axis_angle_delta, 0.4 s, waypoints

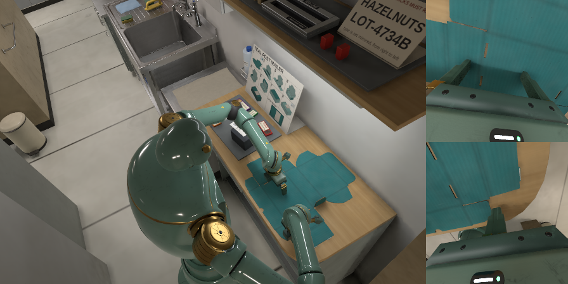R 346 -217 33, 1 0 -100, 11 -99 0, 0. L 408 48 16, 12 1 -99, 12 -99 0, 110. Base. Camera 71 -570 1212, 10 63 -77, 93 -34 -16

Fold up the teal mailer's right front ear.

right position: 0.0 0.2 -2.3; rotation: 0.09 0.99 0.12 0.2
left position: -0.1 0.0 -1.0; rotation: -0.14 0.90 -0.41 0.2; gripper: 11.0
base: 0.0 0.0 0.0
